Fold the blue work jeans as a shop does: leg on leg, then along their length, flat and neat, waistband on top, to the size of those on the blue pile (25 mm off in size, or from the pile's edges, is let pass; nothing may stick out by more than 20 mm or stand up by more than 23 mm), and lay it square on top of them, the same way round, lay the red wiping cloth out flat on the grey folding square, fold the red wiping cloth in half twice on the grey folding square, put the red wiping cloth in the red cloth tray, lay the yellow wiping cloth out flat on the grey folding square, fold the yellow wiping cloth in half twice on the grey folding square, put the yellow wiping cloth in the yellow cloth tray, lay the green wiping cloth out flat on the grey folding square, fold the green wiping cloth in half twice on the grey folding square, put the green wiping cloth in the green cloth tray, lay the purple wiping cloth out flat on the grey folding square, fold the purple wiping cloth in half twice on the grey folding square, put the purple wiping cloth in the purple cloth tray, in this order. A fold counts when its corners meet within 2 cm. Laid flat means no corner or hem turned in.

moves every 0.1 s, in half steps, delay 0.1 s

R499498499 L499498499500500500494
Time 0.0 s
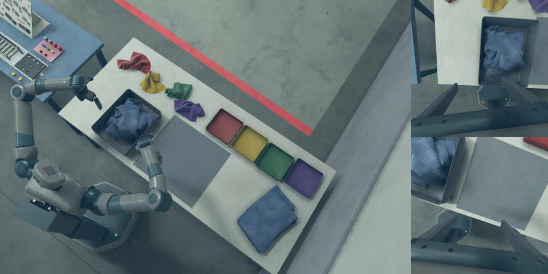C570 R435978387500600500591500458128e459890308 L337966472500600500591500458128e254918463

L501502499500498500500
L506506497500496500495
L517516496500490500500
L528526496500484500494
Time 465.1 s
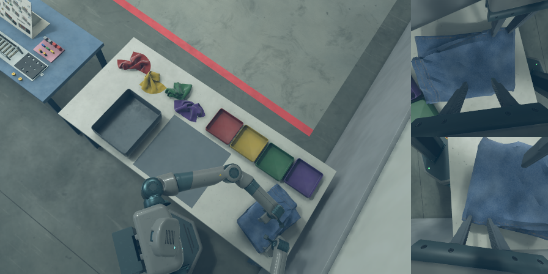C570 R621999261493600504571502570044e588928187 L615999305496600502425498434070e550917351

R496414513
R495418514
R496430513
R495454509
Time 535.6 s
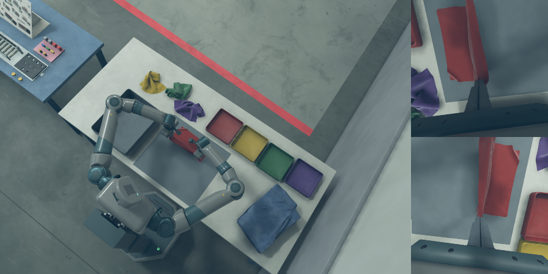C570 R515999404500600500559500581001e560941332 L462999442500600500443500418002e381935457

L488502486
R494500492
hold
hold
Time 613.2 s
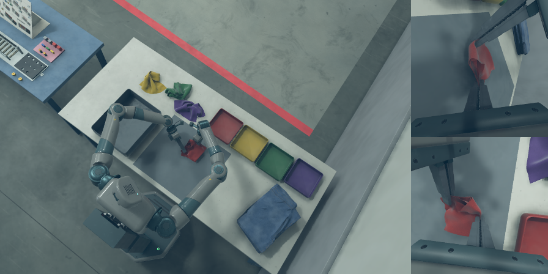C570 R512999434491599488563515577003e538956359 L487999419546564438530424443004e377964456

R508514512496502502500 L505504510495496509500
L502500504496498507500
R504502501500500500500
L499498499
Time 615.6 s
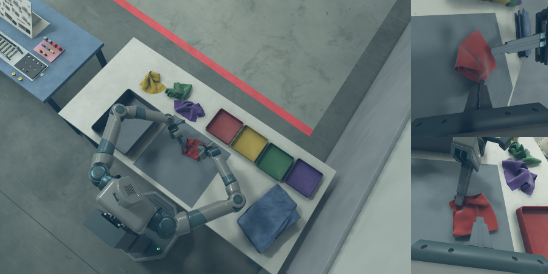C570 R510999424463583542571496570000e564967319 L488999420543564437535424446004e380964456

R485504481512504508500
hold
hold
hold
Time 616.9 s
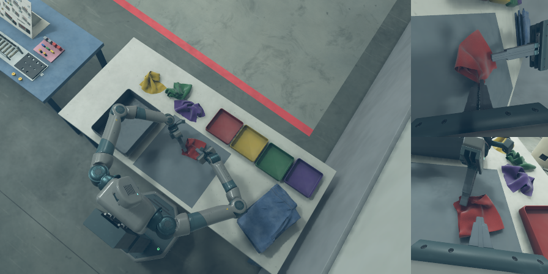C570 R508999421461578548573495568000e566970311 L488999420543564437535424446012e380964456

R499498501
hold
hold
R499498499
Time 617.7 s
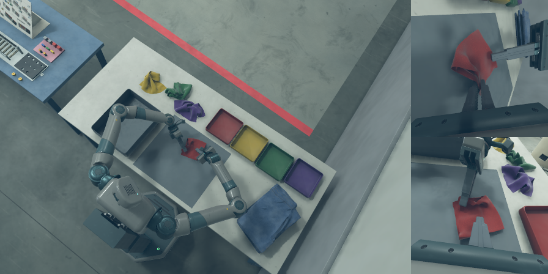C570 R508999421461578548573495568000e566970311 L488999420543564437535423446016e380964456

L487500502503500503500
L480500504506500505500
L473500503509498508500
L469500501512498511500e497458506
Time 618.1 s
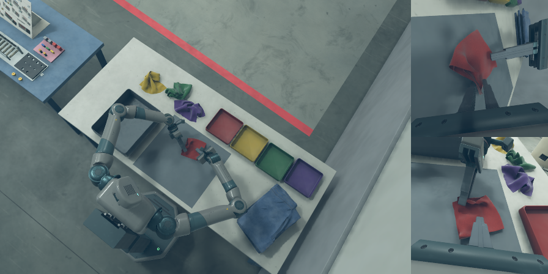C570 R508999421461578548573495568000e566970311 L487999420543565438536424445020e379963456

L465502500515498513500
L465500500516500515500
L466500502518502513500
L468498503518504513500
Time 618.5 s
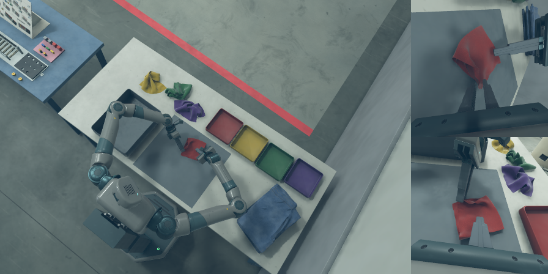C570 R508999421461578548573495568000e566970311 L482999421540572443541431441020e378956457

L469496504518504513500
L469492504519504515500
L469488504522504515500
L473484503523504516505
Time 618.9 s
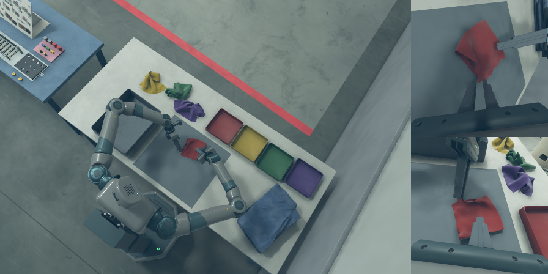C570 R508999421461578548573495568000e566970311 L477999422534580450544440434020e379948458

L480480501525506514500e538422491
L486472498528508517500e548420487
L488462495532512518500e553420483
L488452495533512520505e550426481
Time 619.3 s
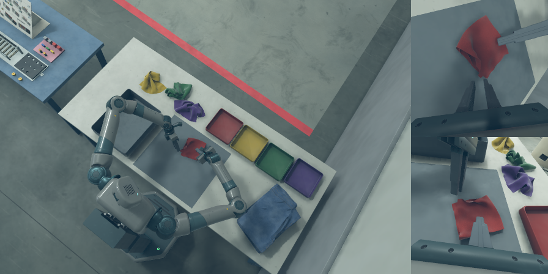C570 R508999421461578548573495568000e566970311 L474999422526588460546452425025e384936457

L490446496535512518500e546434480
L491450498531510517504
L496456499526510513500
L497468500517506511500
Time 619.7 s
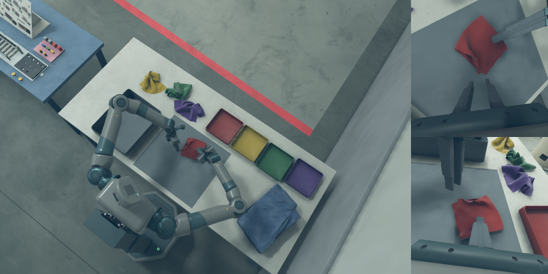C570 R508999421461578548573495568000e566971311 L472999422515596475545471416034e390924454

hold
hold
hold
hold
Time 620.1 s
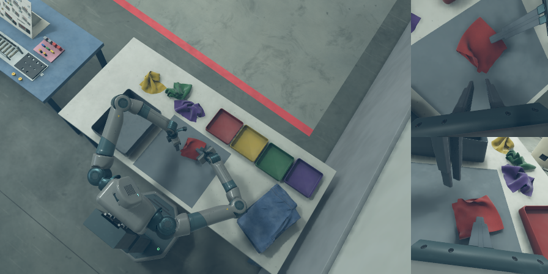C570 R508999421461578548573495568000e566971311 L472999422510598482544480413034e394919451

hold
hold
L497498497
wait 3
R500496497497502500500 L500498500500498500500
R503494494496504499500 L501500501501494501504
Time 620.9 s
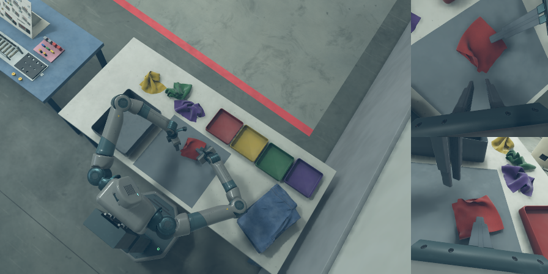C570 R508999421461578548573495568000e566971311 L472999422510598482544480413034e394919451

R508490488492510500500 L504502501503486503500e513504498
R512486484489514501500 L507504501504478504500e515508498
R517482478483520501500 L508506500507470507500
R520478475479522500500 L511508499506462508500e528510496
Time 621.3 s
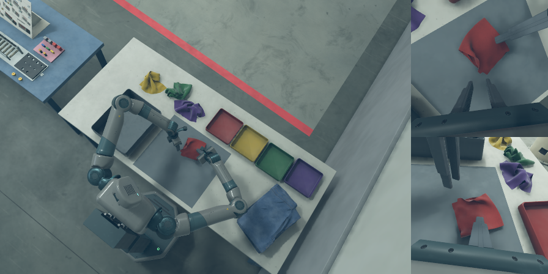C570 R510999420463580546576498565000e566969310 L473999422509598484551482416038e395919451

R524476471476526500500 L514508499508458510500
R527476468474528498500 L516510501509454511500
R528476466474530498500 L516512501510452509500e543508488
R528476466473530500500 L516512501510452509500e538520491
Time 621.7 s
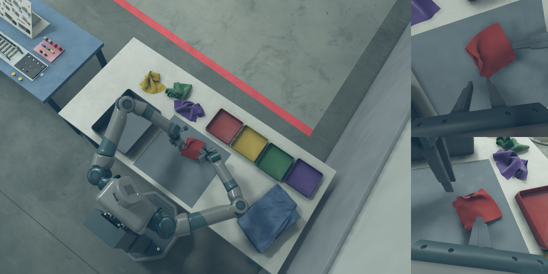C570 R514999415469586541585505553000e567964310 L475999422507599490569488429038e400918450

R527474468473530500500 L517512499510452509500
R524474471474528498500 L516512501508454510504
R521476474477526498500 L516512501508460510500
R519480476480522498500 L516514501506466508500
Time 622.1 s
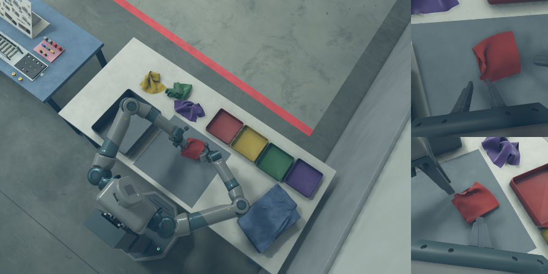C570 R518999410475591533592511538000e568959310 L478999422503600497586496449043e406920448

R515484481484518499500 L513514501506472505500
R509488487489512501500 L511516502504480504500
R504492493 L508520500503488503500
L508524500
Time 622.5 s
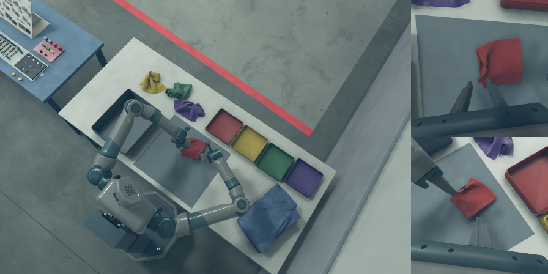C570 R521999408478594528595514528000e568956311 L481999423500600499592500462042e412921445

L507530501500498500503
L506534503e509542505
L501534501e502548510
L500530500501500499495
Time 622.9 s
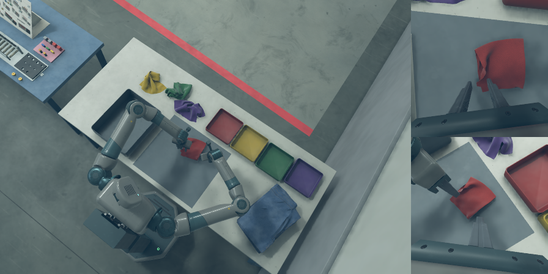C570 R521999407478594527595514527000e568956311 L482999423499600500593501463045e415924445

L500520500e499536507
Re499496504
hold
L499500499500500500492
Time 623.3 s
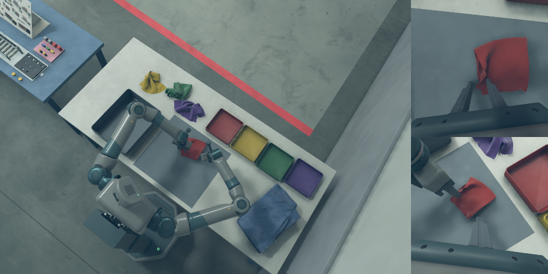C570 R521999407478594527595515527000e568956311 L482999423500600500593500463040e415930446

hold
hold
hold
L499500499500500500489
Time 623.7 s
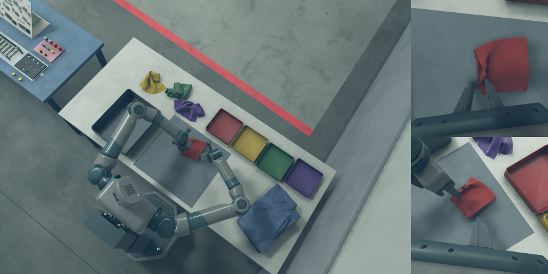C570 R521999407478594527595514527000e568955311 L482999423499600500593501463032e415930446

L497500497
hold
hold
L499498499500500500490
L499498499
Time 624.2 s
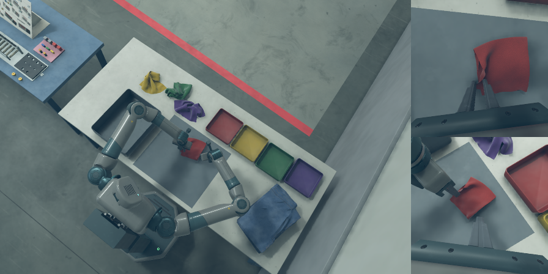C570 R521999407478594527595514527000e568955311 L482999423499600500593501463021e415930446

hold
hold
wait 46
L497498497500500500494
L497498497500500500494
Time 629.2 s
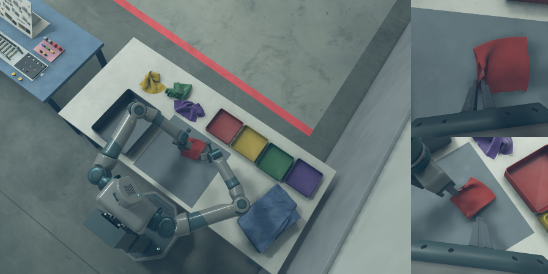C570 R521999407478594527595514527000e568955311 L483999423499600500593501463011e415930446

L497500497
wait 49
L497496497
L494494495
L492490490
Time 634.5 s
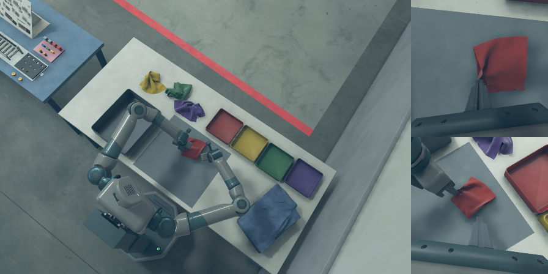C570 R521999407478594527595514527000e568955311 L482999422499600500593501463002e415930446

L490490488
L491492486
L489496485
L491498483
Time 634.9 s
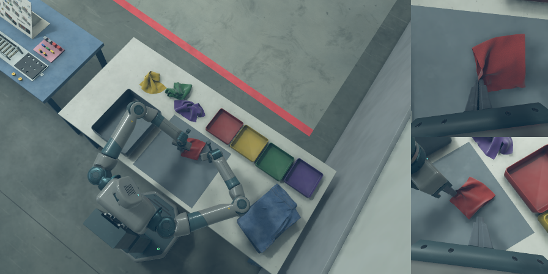C570 R521999407478594527595515527000e568955311 L481999421499600500593501463002e415929446

L491500481
L494500483
L494502486
L495504490
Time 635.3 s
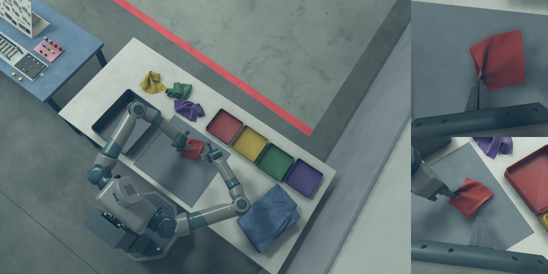C570 R521999407478594527595514527000e568955311 L480999418499600500593501463002e415929446

L495506493
hold
hold
hold
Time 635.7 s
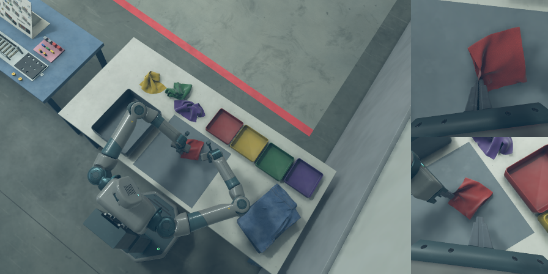C570 R521999407478594527595514527000e568955311 L480999417499600500593501463002e415929446

L499500499
hold
L499502499
L497502500
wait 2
L497502500504500498500
L497502500510500495500
L497500500520500493500e512496492
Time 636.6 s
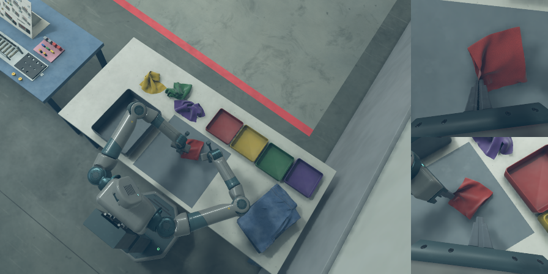C570 R521999407478594527595514527000e568955311 L480999417499600500593501463002e415929446

L499500501529500492500e518502492
L497500503536500490500
L497498503541500488500
L497498503542500490500
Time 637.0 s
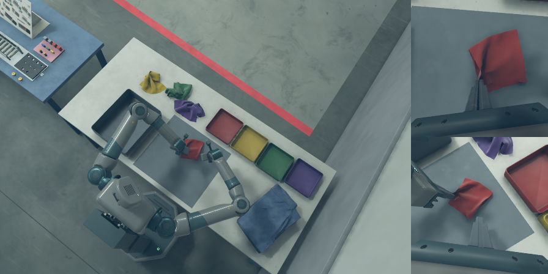C570 R521999407478594527595514527000e568955311 L480999418503599513593502463002e418928445

L499496504539500490500
L499496504532498491500
R499498501 L500494503524498492500e526514486
R495498512497500503500 L499496501515500495500
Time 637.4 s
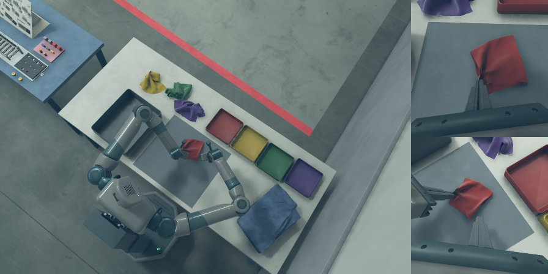C570 R521999407478594527595515527000e568955311 L480999418508594533593504464002e425927440

R491500524495500506500 L499496501508500497500
R484506545491500513500
R479510562488500519500
R471514576486500525500
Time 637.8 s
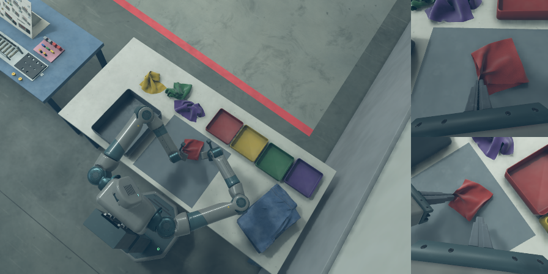C570 R520999410475594525595518527000e567955315 L480999418510592539593505464002e426928440

R464514581486498528500
R455516576486498528500
R448514569486498525500
R439518555481500521500 L497498497
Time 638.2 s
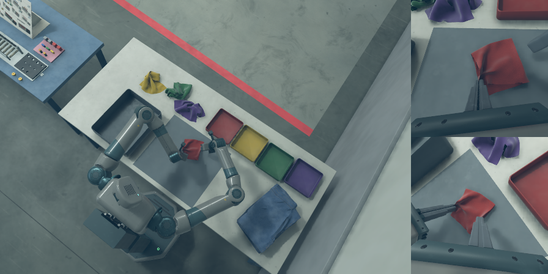C570 R516999422462591517591533526000e561960328 L480999419510591539593505464002e426929439

R430520547480500517500
R420522540478500512500e432518592
R410526537478500510500
R408526533478500507500
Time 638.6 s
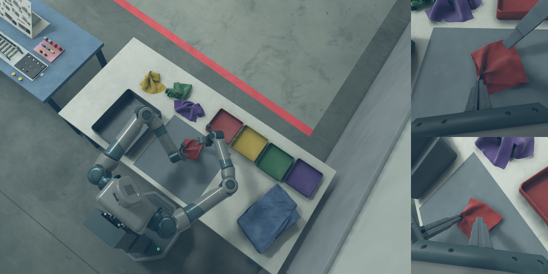C570 R506999431452587507586545522000e552965342 L480999418510591539593505464002e427929439

R412526528479500508500
R426528519483500506500
R441528514487500505500
R459526506
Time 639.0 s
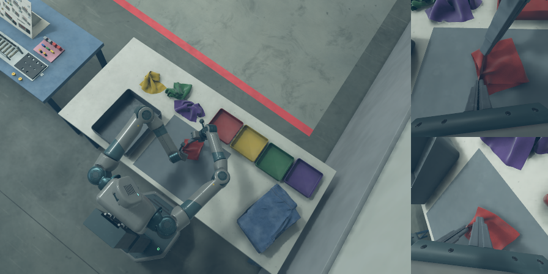C570 R493999436448585497584552516000e541968354 L480999418510591539593505464002e426929439

R473526503
R483526498
R489524498
R491518498
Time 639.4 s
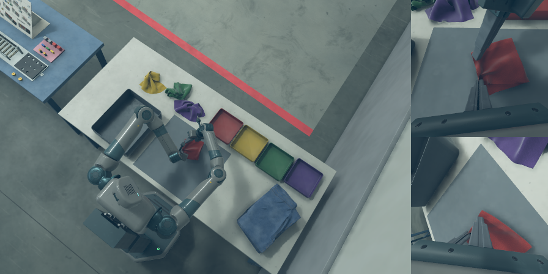C570 R487999437447585494583553515000e536971358 L480999418510591539593505464002e426929439

R494514497
hold
hold
hold
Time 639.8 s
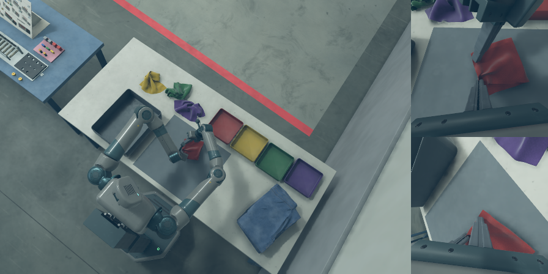C570 R487999437447585494583553515000e536972358 L480999418510591539593505464002e426929439

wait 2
R499502499
L499496499
R497504497
L497494497
hold
L497496494
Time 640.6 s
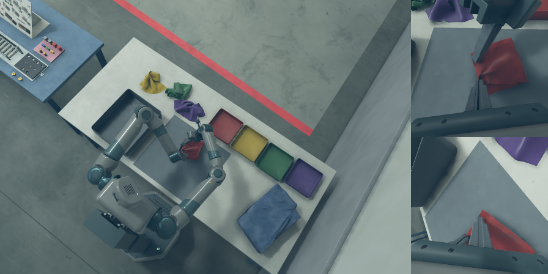C570 R486999437447585494583553515000e536973358 L480999418510591539593505464002e426928439

L497498492
L498498487
L498498485
L498498485
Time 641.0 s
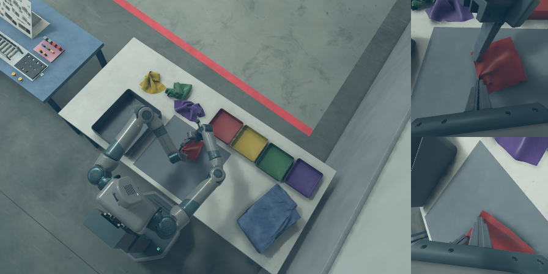C570 R486999437447585494583553515000e536973358 L480999417510591539593504464002e427928439

R499504499 L498498485
L498498485
L498498487
L498498487
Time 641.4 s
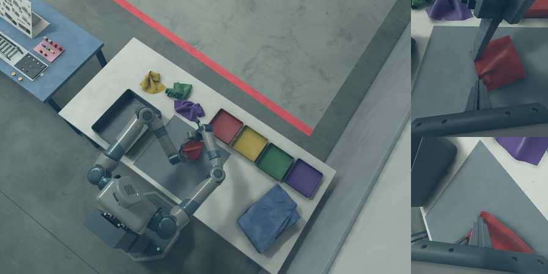C570 R486999437447585494583553515000e536973358 L480999415510591539593505465002e428929439

hold
hold
L498498496
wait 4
L498500496
hold
L498500496497500500500
hold
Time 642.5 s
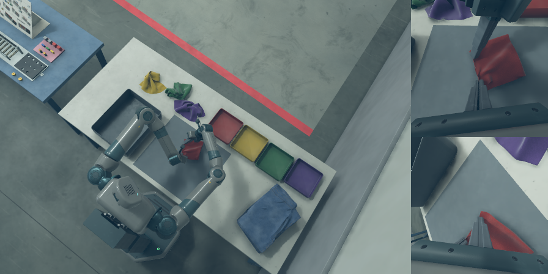C570 R486999437447585494583553515000e535973358 L480999414510591539593505465002e428929438

L500500494496500502500
hold
L500502494
L500502494497500500500
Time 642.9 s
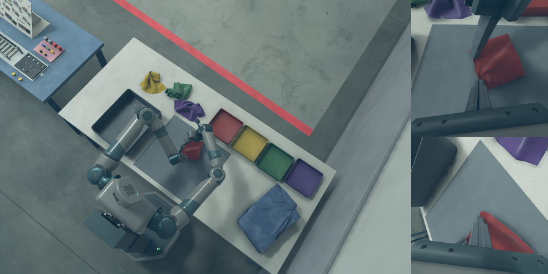C570 R486999437447585494583553515000e535973358 L480999414510592538593505465002e428929438

L500502494497500500500
hold
L500500494497500500500
L500500494497500500506
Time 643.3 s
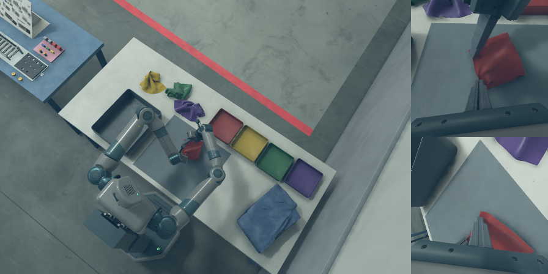C570 R486999437447585494583553515000e535973358 L480999414510592537593505465002e428930439

R501498499
R504490498e501490501 L501498496499500501506
R511476499
R517460499503500500500 L501498496500500500504
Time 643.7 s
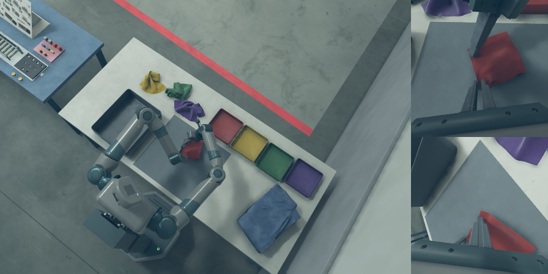C570 R487999437447585494583553515000e536972358 L480999413509593536593504464012e428930439

R524448497504502498500
R531446493504502498500 L500498494
R543450485505504494500 L498496496
R556454478508506488500 L498492496
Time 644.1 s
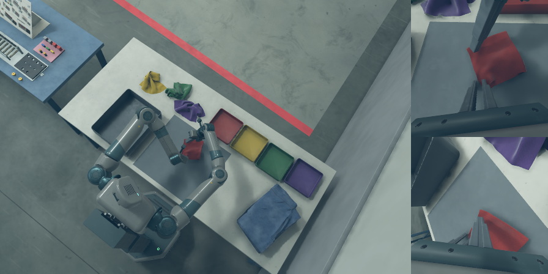C570 R490999436448585496584552515000e539968356 L481999413509593536593504464016e428930438

R574458470511508483500e558454448 L496488496
R586460462513510477500 L496484496
R593462458514512472500 L494480495
R591464456514514472500 L496476496
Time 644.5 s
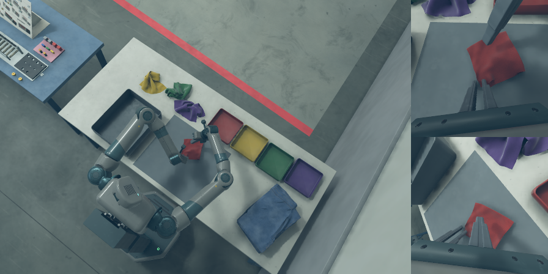C570 R500999433455589502588545514000e548962348 L480999412509593536593504464016e428929438

R583468459513512474500 L496472496
R569474466512510478500 L496470496500500500504e496476499
R548480477508506485500 L496468496499502501500
R529488486504504490500 L494466497496506502507
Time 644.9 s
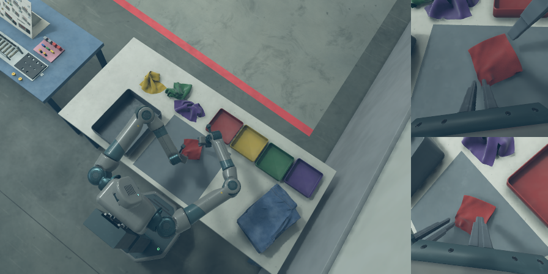C570 R514999426468594512595531511000e557955337 L480999412509593536593504464020e427926438

L489462501492514503500
L480458504486520506506
L473454505482528508500
L472454507481530509507
